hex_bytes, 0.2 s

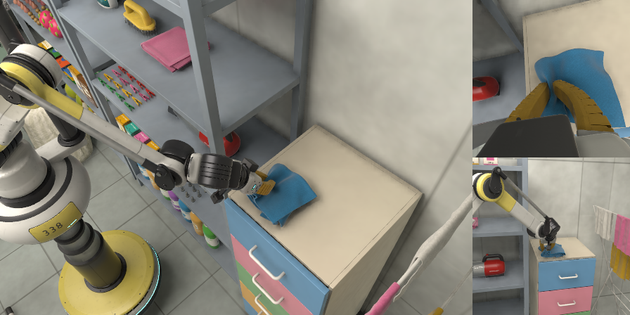R 17 885 620, 46 79 41, 67 0 -75, 8. Camera 1927, -6 78 63, 100 8 0

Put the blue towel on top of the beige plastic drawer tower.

800800800800800800D02
